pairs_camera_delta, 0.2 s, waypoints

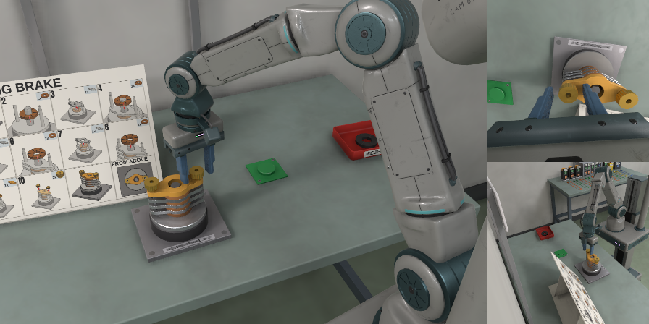R -96 21 1076, 1 79 61, -83 35 -44, 48. Camera 1657, -1 -79 -61

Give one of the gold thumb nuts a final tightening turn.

position x=+0 y=+1 z=-1 rotation rx=+0.0 ry=-1.3 rz=-1.0
